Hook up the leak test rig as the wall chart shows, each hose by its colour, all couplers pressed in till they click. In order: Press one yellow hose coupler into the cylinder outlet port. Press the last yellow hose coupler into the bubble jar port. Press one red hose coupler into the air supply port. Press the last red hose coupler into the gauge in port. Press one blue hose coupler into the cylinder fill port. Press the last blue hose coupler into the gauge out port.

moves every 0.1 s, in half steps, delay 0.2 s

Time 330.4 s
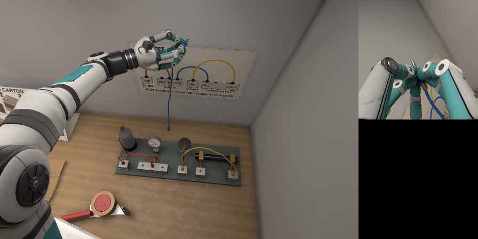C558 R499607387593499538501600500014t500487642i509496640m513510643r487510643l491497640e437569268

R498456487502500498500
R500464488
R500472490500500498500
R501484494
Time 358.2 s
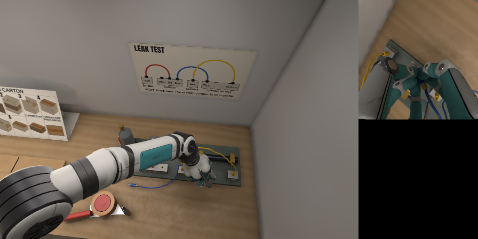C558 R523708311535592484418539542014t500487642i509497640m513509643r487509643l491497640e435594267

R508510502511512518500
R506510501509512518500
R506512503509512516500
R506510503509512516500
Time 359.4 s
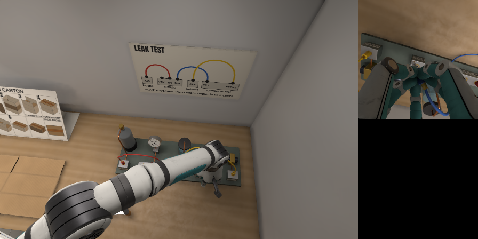C558 R526717315497600504427495569014t500487642i509497640m513509643r487509643l491497640e450611264

R497506506514514513500
R497504506514512513500
R497506506516512513500
R499508506516514513500
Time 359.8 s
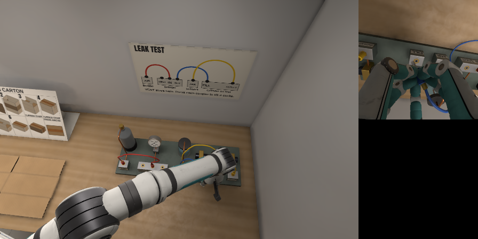C558 R526719317489598515436482575014t500487642i509496640m513509643r487509643l491497640e453614262

R498508508514514511500
R498508508514514511500
R496510507514512513500
R496510507516512511500
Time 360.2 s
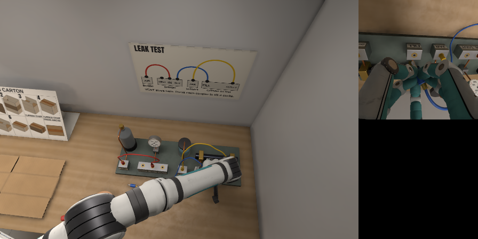C558 R526721319483595525445470577014t500487642i509496640m513509643r487509643l491497640e455617260

R496512509518512510500
R496510509519512508500
R496512511519510508500
R496514511518510510500
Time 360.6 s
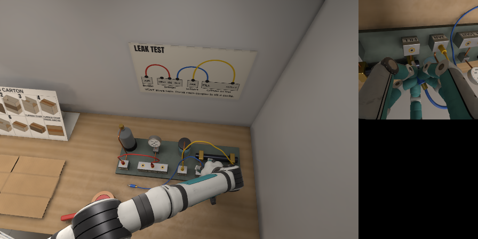C558 R526723322478590538455456578014t500487642i509496640m513509643r487509643l491497640e457620258

R496516511518512510500
R496514511519512508500
R494516511519512508500
R494518509518512510500
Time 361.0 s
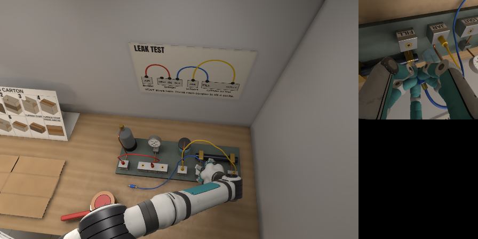C558 R526726325476582552465443574014t500487642i509496640m513509643r487509643l491497640e460624257

R494518509517510507500
R495512505509506504500
hold
hold
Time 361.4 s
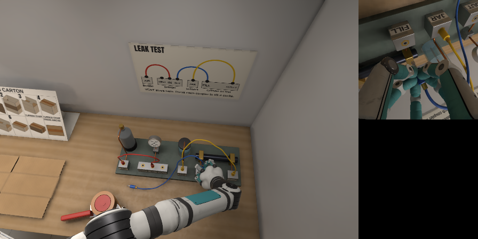C558 R525731328476572565475431568014t500487642i509496640m513509643r487509643l491497640e461628255

hold
hold
hold
R496496499
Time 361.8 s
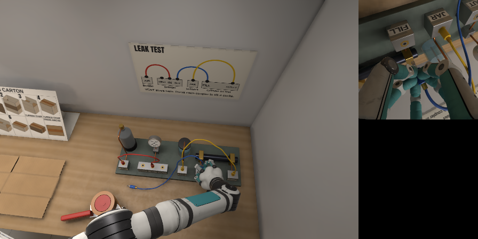C558 R525731328476572565476431568014t500487642i509496640m513509643r487509643l491497640e462628255

R494496501
R496496501502500500500
hold
hold
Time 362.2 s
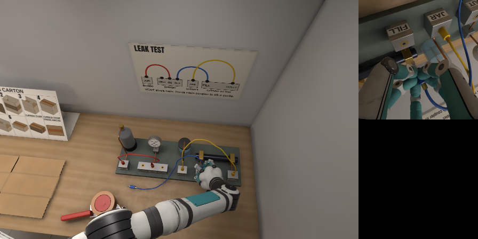C558 R524731328476572565476431568014t500487642i509496640m513509643r487509643l491497640e461628255

hold
R496514501508504502500
R495528505515508505500
R495532505515510505500
